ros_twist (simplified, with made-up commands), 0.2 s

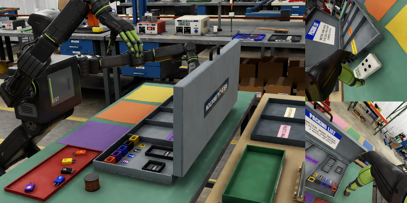R 556 -197 413, 0 0 -100, 100 0 0, 96, tips 15 -12 123, 21 106 124, 4 106 125, -13 107 122, -28 104 102. L 554 530 61, 36 7 -93, -20 98 -1, 75, tips 15 -4 125, 21 -94 126, 4 -93 125, -12 -94 121, -28 -95 107. Base. Camera 1185 -1250 679, -42 84 -34, 90 44 -5

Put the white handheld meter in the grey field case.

right_twist: {linear: {x: 0.000, y: 0.000, z: 0.000}, angular: {x: 0.00, y: 0.00, z: 0.00}}
right_gripper: {position: 0.096}
right_thumb: {thumb_x: 0.000, thumb_y: 0.000, thumb_z: 0.000}
right_index: {index_x: 0.000, index_y: 0.000, index_z: 0.000}
right_middle: {middle_x: 0.000, middle_y: 0.000, middle_z: 0.000}
right_ring: {ring_x: 0.000, ring_y: 0.000, ring_z: 0.000}
right_little: {little_x: 0.000, little_y: 0.000, little_z: 0.000}
left_twist: {linear: {x: 0.008, y: 0.001, z: -0.059}, angular: {x: 0.00, y: 0.00, z: 0.00}}
left_gripper: {position: 0.075}
left_thumb: {thumb_x: 0.000, thumb_y: 0.000, thumb_z: -0.006}
left_index: {index_x: 0.000, index_y: 0.013, index_z: -0.005}
left_middle: {middle_x: -0.005, middle_y: 0.002, middle_z: 0.000}
left_ring: {ring_x: 0.000, ring_y: 0.000, ring_z: 0.000}
left_little: {little_x: 0.000, little_y: 0.000, little_z: 0.000}
cmd_vel: {linear: {x: 0.000, y: 0.000}, angular: {z: 0.00}}
